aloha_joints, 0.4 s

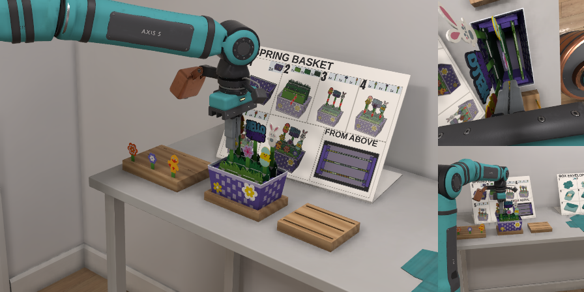R joints 51 3 99 0 77 -119, 454 -490 131, 1 -1 -100, -92 39 -1, 1. Camera -977 -875 735, 89 26 -38, 29 -96 3
[0.896, 0.055, 1.734, 0.003, 1.340, -2.068, 0.01]

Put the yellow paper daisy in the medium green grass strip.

[0.896, 0.057, 1.733, 0.002, 1.340, -2.069, 0.09]
